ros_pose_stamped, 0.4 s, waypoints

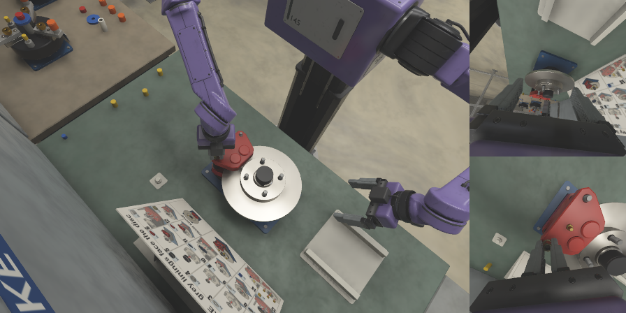R 489 7 149, 0 0 -100, -75 66 0, 16. L 355 351 198, 16 -62 -77, 97 25 0, 94. Base. Camera 735 280 888, -34 -28 -90, -71 70 5
right_pose: {position: {x: 0.4889, y: 0.0073, z: 0.1495}, orientation: {x: 0.411, y: -0.911, z: 0.001, w: 0.001}}
right_gripper: {position: 0.0162}
left_pose: {position: {x: 0.3545, y: 0.3507, z: 0.1985}, orientation: {x: 0.576, y: 0.743, z: -0.208, w: 0.272}}
left_gripper: {position: 0.0940}
base: {forward: 0.0000, left: 0.0000, turn_left: 0.000}

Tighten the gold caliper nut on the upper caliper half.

right_pose: {position: {x: 0.4882, y: 0.0080, z: 0.1495}, orientation: {x: 0.322, y: -0.947, z: 0.001, w: 0.001}}
right_gripper: {position: 0.0104}
left_pose: {position: {x: 0.3541, y: 0.3508, z: 0.1986}, orientation: {x: 0.576, y: 0.743, z: -0.208, w: 0.272}}
